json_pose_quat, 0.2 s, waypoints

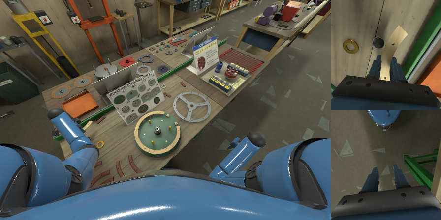R 269 -441 102, 0 0 -100, 77 64 0, 40. L 434 601 97, 1 1 -100, 67 75 1, 26. Base. Camera 101 -1 848, 55 -1 -83, -2 -100 0
{"right": {"position": [0.269, -0.441, 0.102], "rotation": [0.001, 0.426, 0.905, -0.002], "gripper": 0.040}, "left": {"position": [0.434, 0.601, 0.097], "rotation": [0.002, 0.356, 0.934, 0.004], "gripper": 0.026}, "base": [0.000, 0.000, 0.000]}

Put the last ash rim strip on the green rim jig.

{"left": {"position": [0.430, 0.550, 0.102], "rotation": [-0.001, 0.311, 0.950, -0.002], "gripper": 0.000}}
